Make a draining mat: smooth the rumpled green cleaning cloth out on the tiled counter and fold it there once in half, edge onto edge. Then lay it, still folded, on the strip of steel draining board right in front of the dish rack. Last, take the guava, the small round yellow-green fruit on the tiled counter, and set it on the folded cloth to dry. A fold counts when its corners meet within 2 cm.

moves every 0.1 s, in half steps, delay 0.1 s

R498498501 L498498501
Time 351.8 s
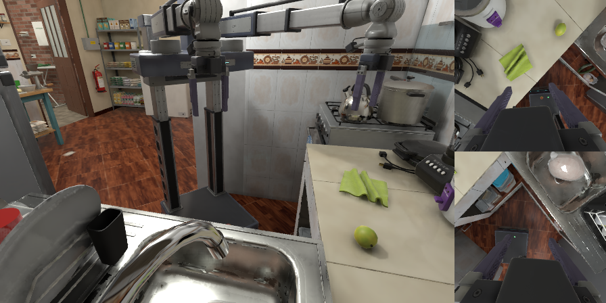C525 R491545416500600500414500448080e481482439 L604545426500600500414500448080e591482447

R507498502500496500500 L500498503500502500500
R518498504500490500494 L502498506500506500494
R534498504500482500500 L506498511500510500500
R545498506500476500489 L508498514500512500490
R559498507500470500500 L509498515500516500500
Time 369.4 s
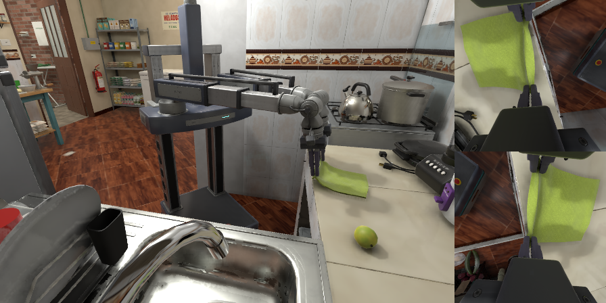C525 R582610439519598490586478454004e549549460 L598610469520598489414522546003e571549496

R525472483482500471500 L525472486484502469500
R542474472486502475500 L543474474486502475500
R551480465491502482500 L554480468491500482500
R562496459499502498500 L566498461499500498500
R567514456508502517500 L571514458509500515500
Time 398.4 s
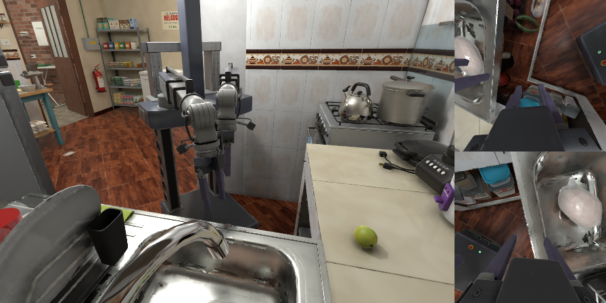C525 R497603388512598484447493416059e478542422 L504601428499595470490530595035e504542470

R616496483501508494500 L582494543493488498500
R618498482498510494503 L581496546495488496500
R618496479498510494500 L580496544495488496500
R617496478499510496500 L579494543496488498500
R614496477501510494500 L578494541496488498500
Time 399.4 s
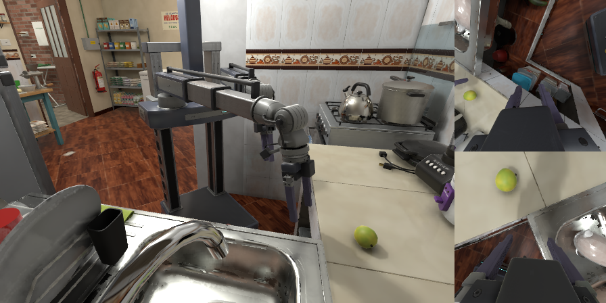C525 R557602376517597481432497426075e532542408 L544599449510592462472539588035e532542497

R612496471498510494500 L571494539495488496500
R612494471498510494504 L569494537495486496500
R602494471499508496500 L563494535498488497500
R588494472499508496500 L555494531498490497500
R570496479499506496500 L544496524498492497500
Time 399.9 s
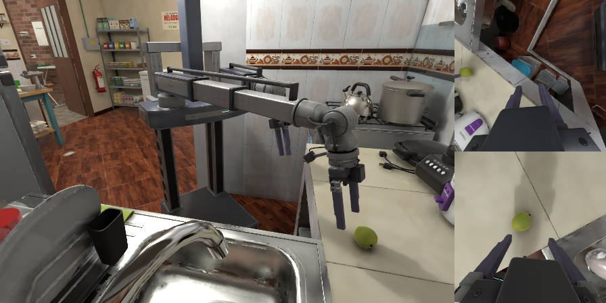C525 R583602369519596479427499432079e555541401 L561598458516591461465542583035e541541505

R550496486 L531496517498494497500
R527496492499502498500 L516496511
R510496497
hold
hold
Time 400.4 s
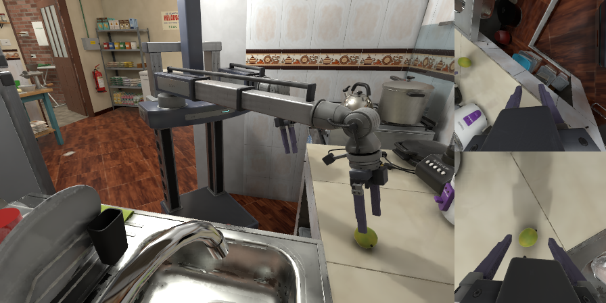C525 R590602367520596478425500434079e561542399 L565598460518590460463544582035e543542508

hold
hold
L497498500
R497498500
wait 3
R498502501 L498502501
R498516501e500518500 L498516501e500518500
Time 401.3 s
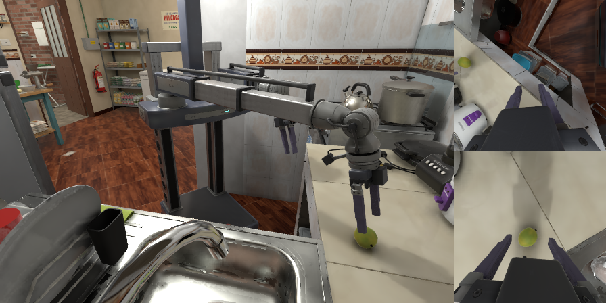C525 R590602367520596478425500434079e561542399 L565598460518590460463544582035e543542508

R498534501e500536500 L498534501e500536497
R500550500e503548498 L500550500e502548496
R500556500e505550496 L500558500e502550493
R500556500e505550496 L500556500e502550493
R500550503e500550500 L498550501e500550500
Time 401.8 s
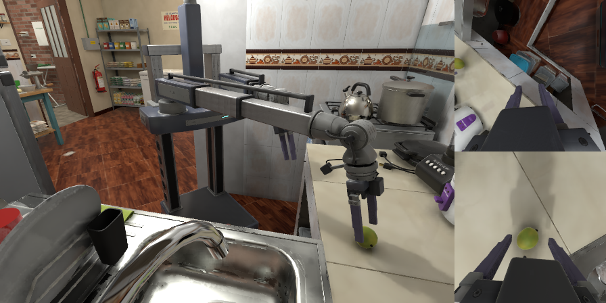C525 R590611366519596478425500434079e561552399 L565608460518590461463543582035e543552507

R500536503e497540502 L498536501e498540504
hold
hold
hold
hold
